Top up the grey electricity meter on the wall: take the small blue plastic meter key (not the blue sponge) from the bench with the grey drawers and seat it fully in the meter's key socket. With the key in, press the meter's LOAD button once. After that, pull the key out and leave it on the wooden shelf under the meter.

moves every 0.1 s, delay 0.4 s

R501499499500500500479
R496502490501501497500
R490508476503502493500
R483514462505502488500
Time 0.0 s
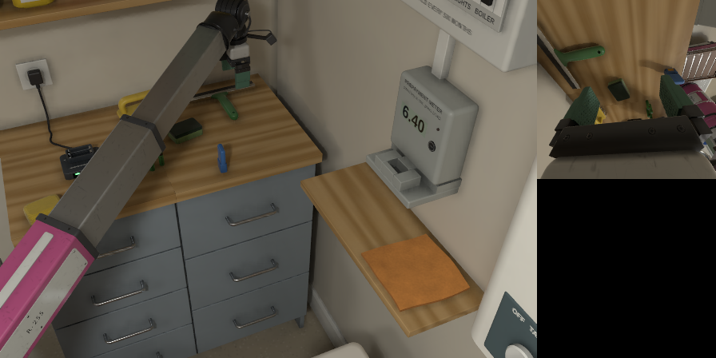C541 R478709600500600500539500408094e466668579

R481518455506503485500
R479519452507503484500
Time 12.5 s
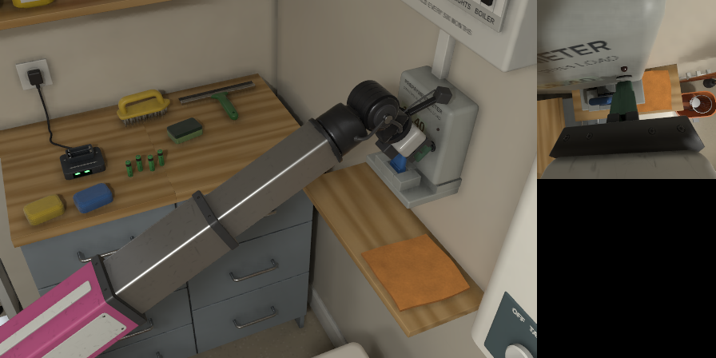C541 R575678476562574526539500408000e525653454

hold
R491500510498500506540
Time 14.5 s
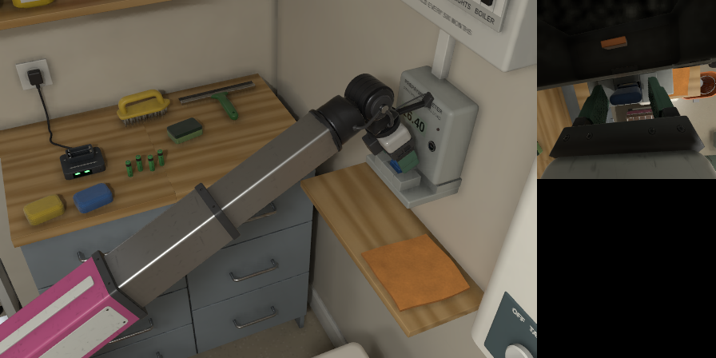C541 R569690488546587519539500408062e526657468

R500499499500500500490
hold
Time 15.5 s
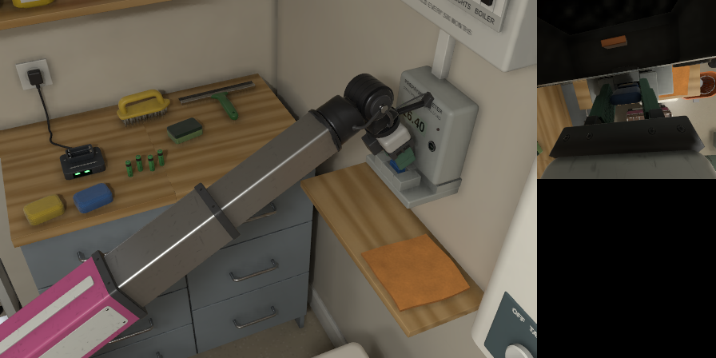C541 R568690488546587519539500408039e526657468

R488481497
R476488493
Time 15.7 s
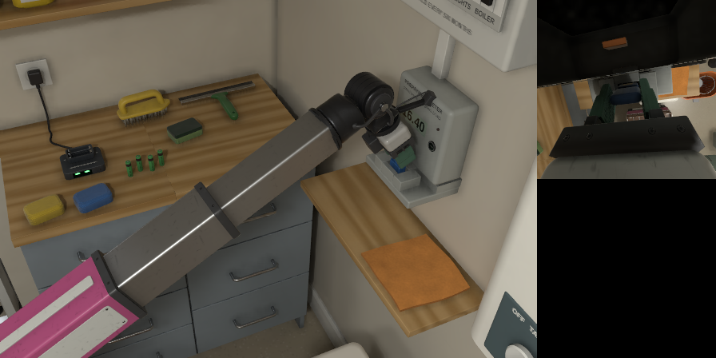C541 R569688488546587519539500408039e526657468

R463499490
R456512489
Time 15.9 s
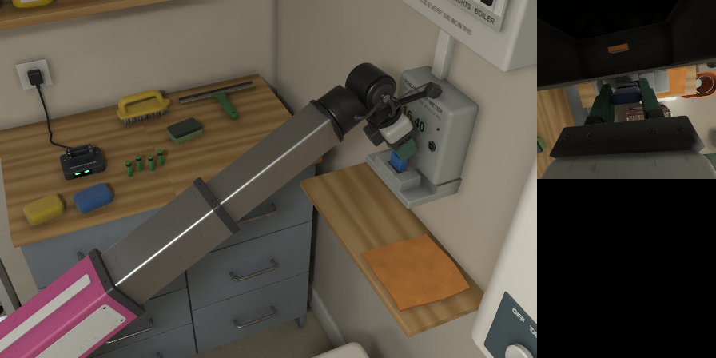C541 R568682488546587519539500408039e526650468

R459528492
R469541497
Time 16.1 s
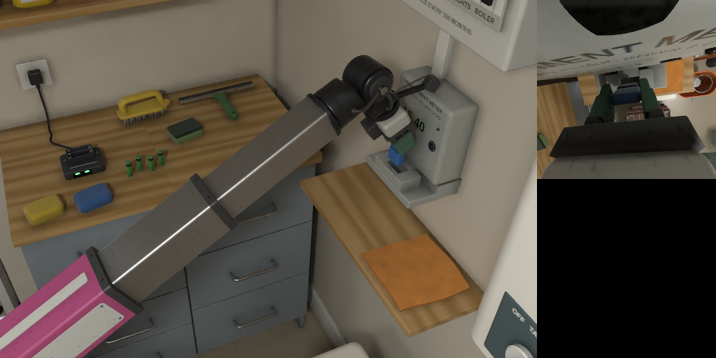C541 R566680487546587519539500408039e525649468

R482549502
R491553506
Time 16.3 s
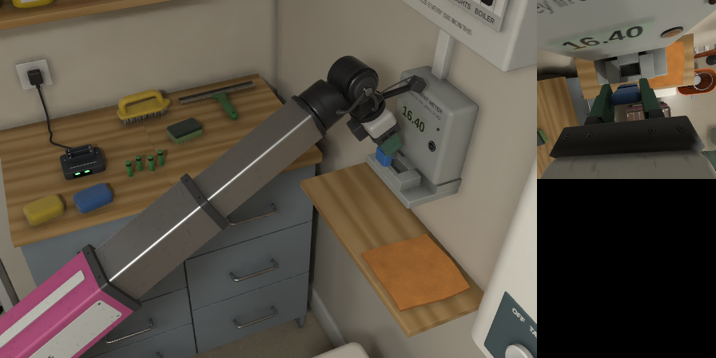C541 R558680485546587519539500408039e518648466

R496555508
R498555509
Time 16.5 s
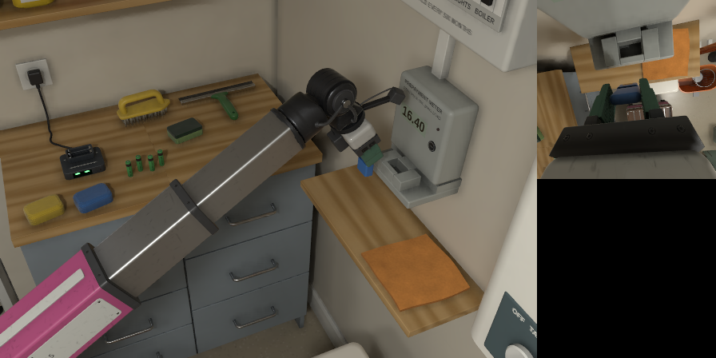C541 R549687484546587519539500408039e509653464

R502552509
R508547510
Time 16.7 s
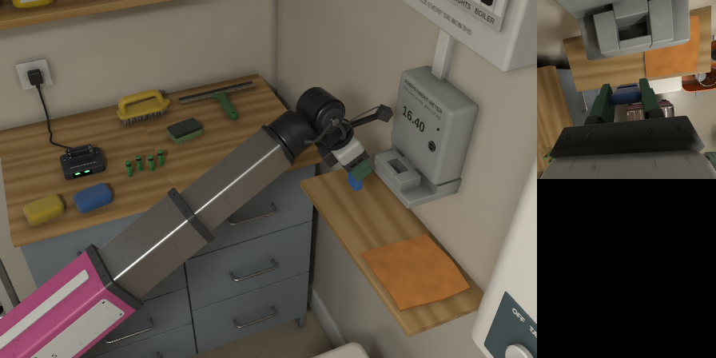C541 R546697485546587519539500408039e505663464

R515537511
R519526510
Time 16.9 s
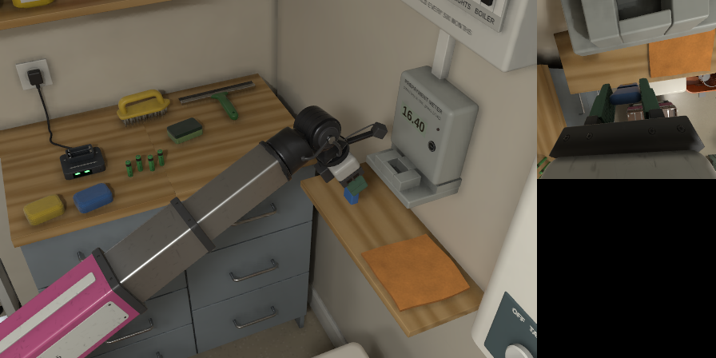C541 R545709487546587519539500408039e503673465

R514513506
hold
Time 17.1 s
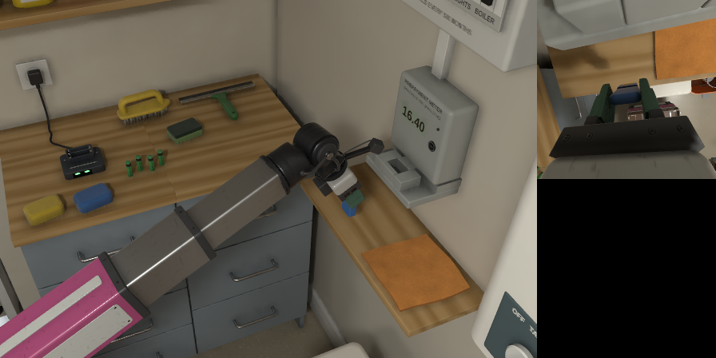C541 R547722489546587519539500408039e504687467

R500499500
hold
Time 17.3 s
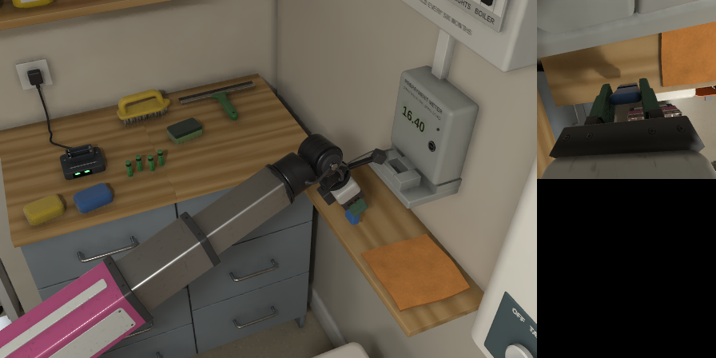C541 R549727491546587519539500408039e506690468

hold
R503503500
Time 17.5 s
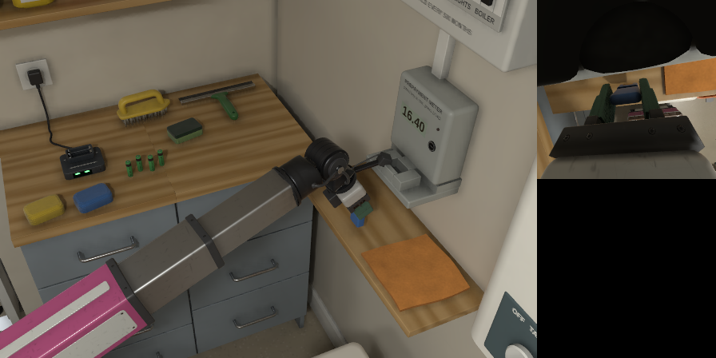C541 R552729492546587519539500408039e509693470

R505506500
R505509501
R503510501
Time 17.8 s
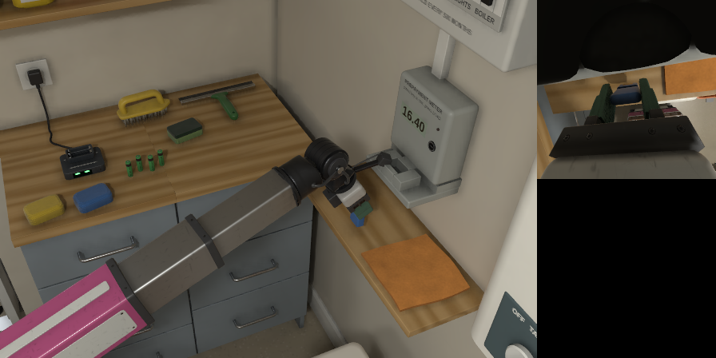C541 R552729492546587519539500408039e509693470

R502510500
R501509499
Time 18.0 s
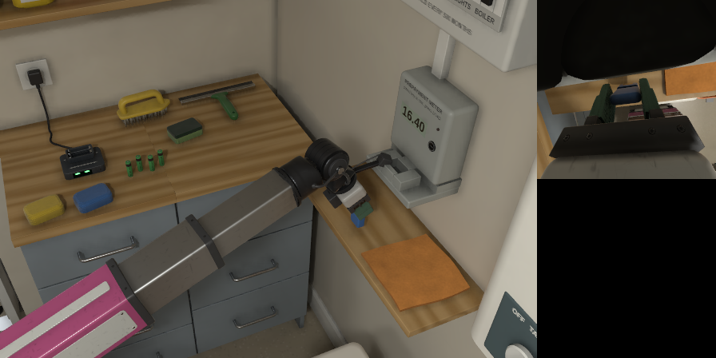C541 R553730492546587519539500408039e510694470

R500505500
R500502500
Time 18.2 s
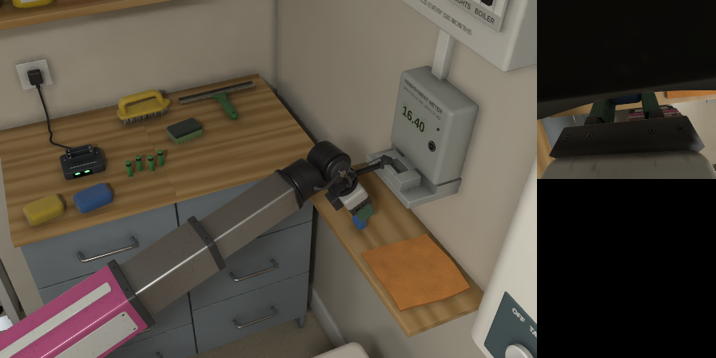C541 R553732492546587519539500408039e510695470

hold
hold
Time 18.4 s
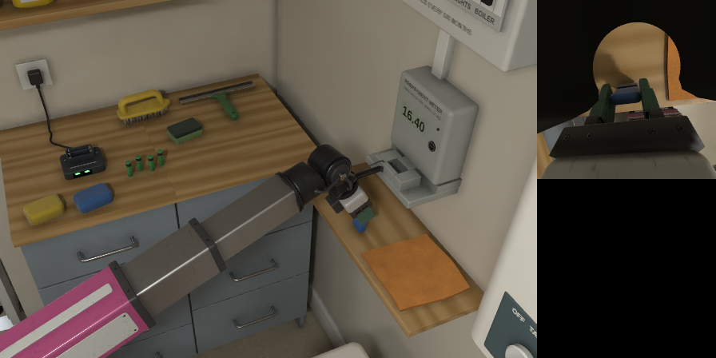C541 R554734492546587519539500408039e511697470

R500501500500500501532
hold
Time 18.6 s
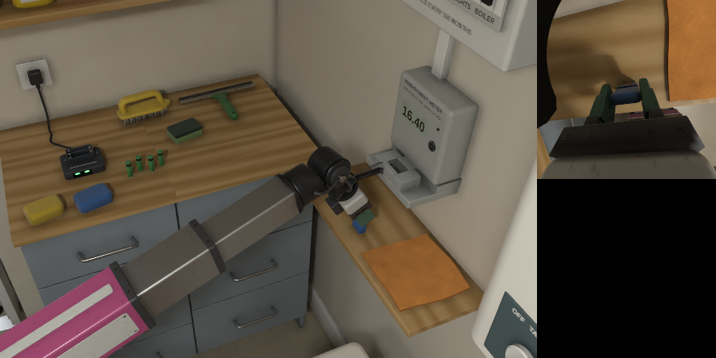C541 R554735492546586519539500408039e510698470

hold
hold
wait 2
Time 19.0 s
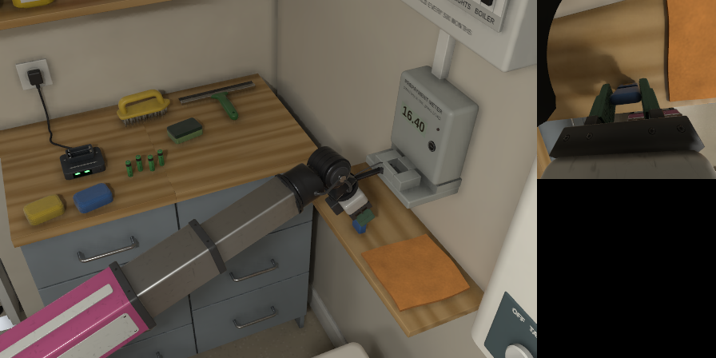C541 R554735492546587519539500408039e510698470

R495494497
R483485492
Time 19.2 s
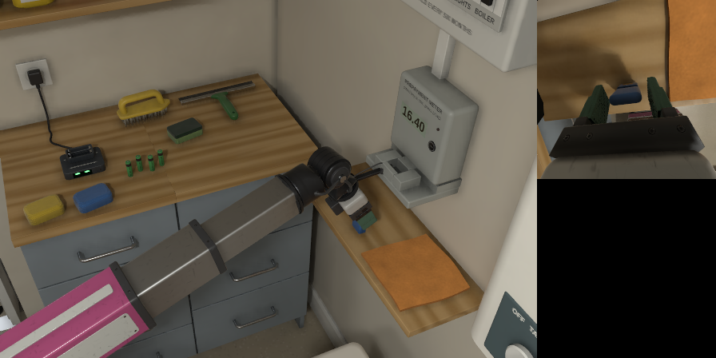C541 R553735492546587519539500408071e511699470

R471477487
R463473483
R461474482
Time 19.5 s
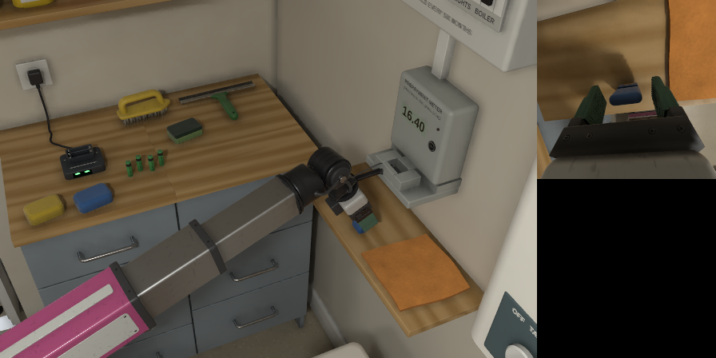C541 R553735493546587519539500408071e511699470

R460475482
R464478484
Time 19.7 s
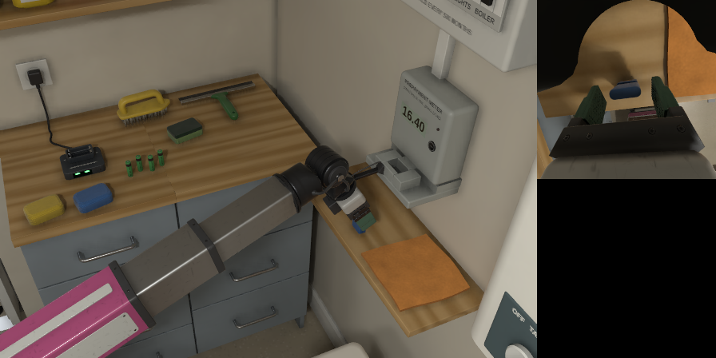C541 R549732491546587520539500408071e505694468

R469482487
R480487491
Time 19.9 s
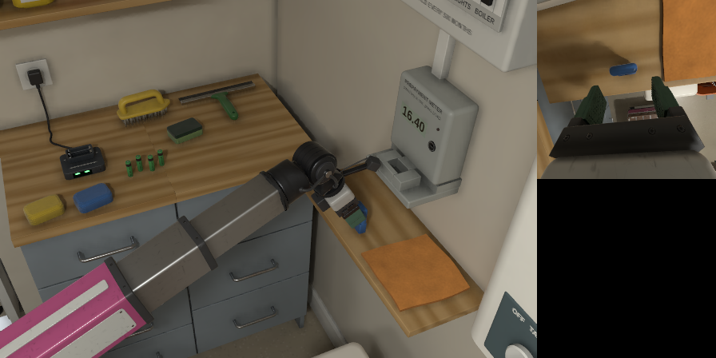C541 R543728488546587519539500408071e501692466

R491494495
hold
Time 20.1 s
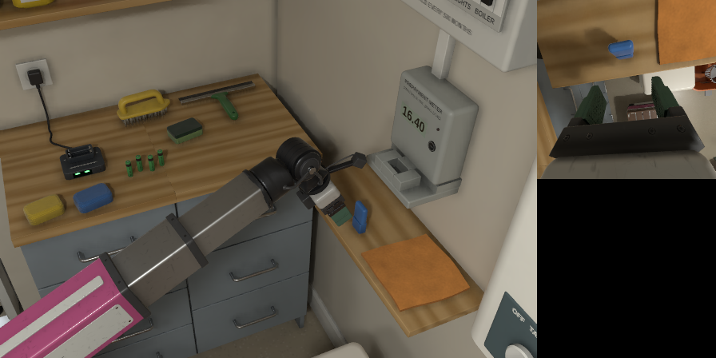C541 R535723485546587519539500408071e493688462

R500499500
hold
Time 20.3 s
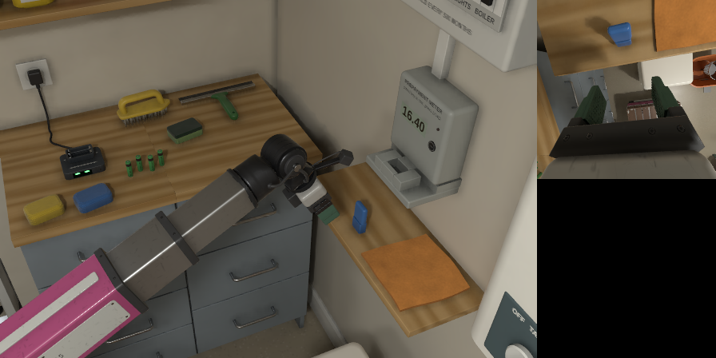C541 R528719482546587520539500408071e486685460

hold
hold
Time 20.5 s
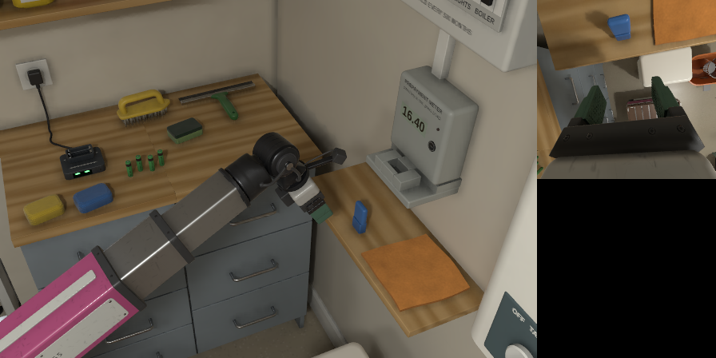C541 R526717481546587519539500408071e484684458

hold
hold
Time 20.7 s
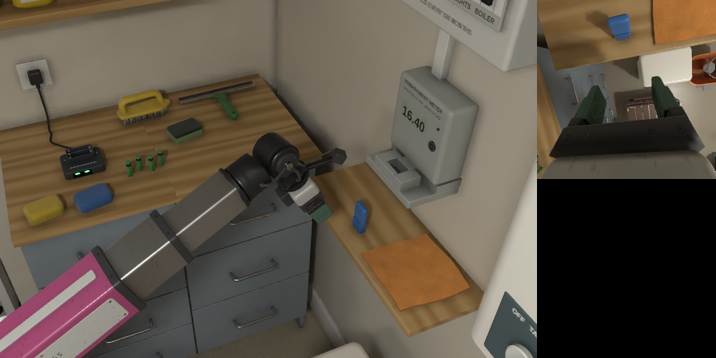C541 R526717481546587519539500408071e484684458

hold
hold
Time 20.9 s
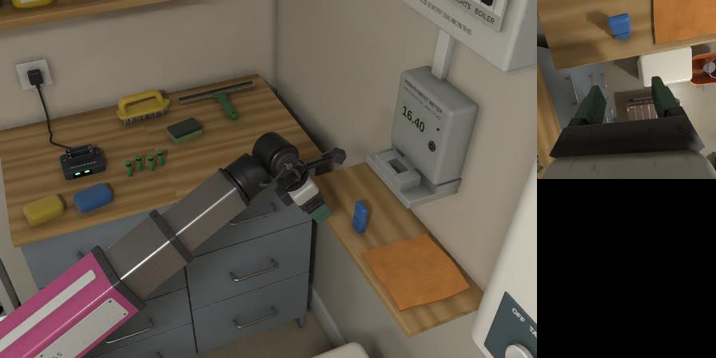C541 R526717481546587519539500408071e484684458

hold
hold
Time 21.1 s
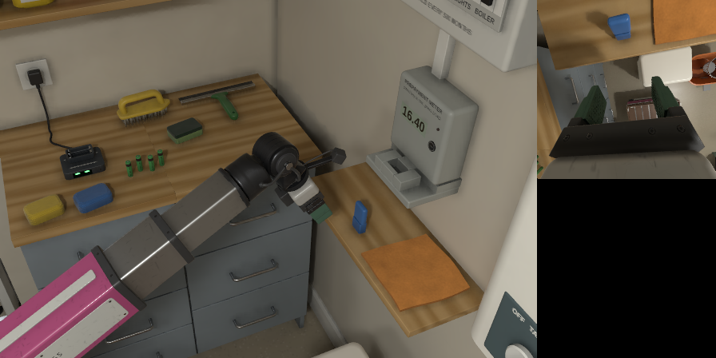C541 R526717481546587519539500408071e484684458

hold
hold
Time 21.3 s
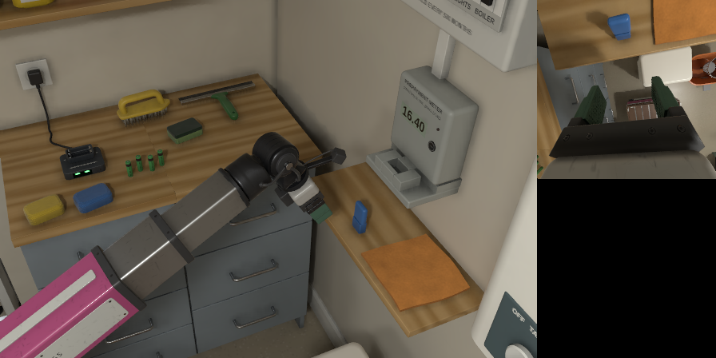C541 R526717481546587519539500408071e484684458

hold
hold
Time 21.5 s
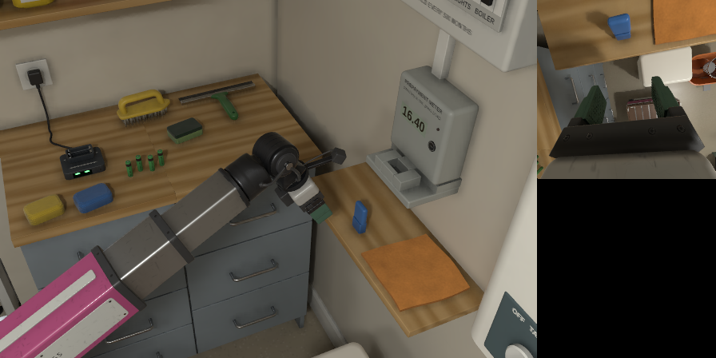C541 R526717481546587519539500408071e484684458

done
